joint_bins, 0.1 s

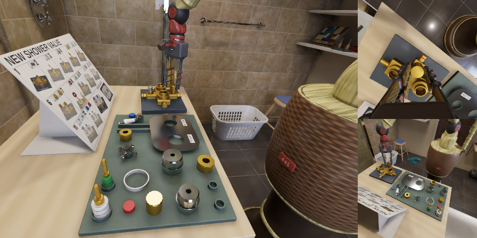R joints 47 29 32 79 0 40 97, 459 -456 92, 0 0 -100, -59 81 0, 32. Torso joints 258. Camera 631 310 372, -23 -83 -51, -97 22 8

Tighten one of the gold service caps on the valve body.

128 128 128 128 128 128 154 0 128
